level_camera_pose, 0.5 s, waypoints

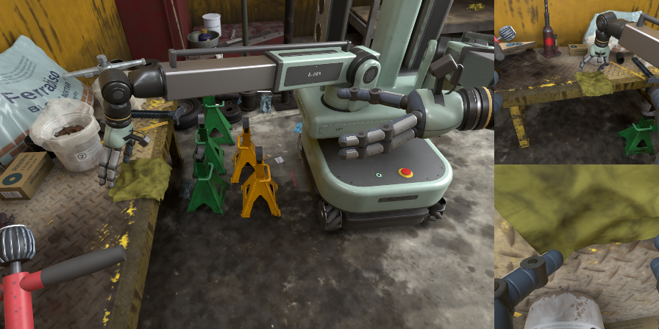R -368 537 600, -27 96 4, -23 -3 -97, 77, tips 0 -20 146, 12 74 147, -12 74 147. L 147 265 388, -96 18 20, 20 0 98, 126, tips 0 75 145, 12 -74 147, -12 -74 147. Camera 1024, -3 68 73, 100 4 0
R408634400473596504477497403077t500500500i500500500m500500500 L537566347404518520520500598126t500500500i500500500m500500500

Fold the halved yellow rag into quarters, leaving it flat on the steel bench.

R406640400472596505477498403077m500499500
